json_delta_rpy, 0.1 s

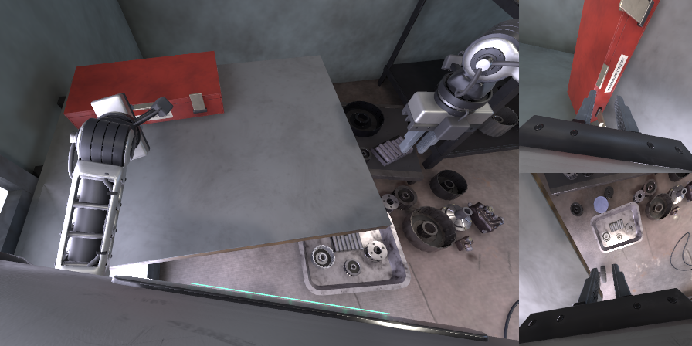R 448 -259 81, 0 0 -100, 12 -99 0, 24. L 436 331 85, 71 38 -59, -50 -31 -81, 34. Base. Head 8 60. Camera 106 9 495, 50 7 -87, 14 -99 0

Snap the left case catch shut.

{}
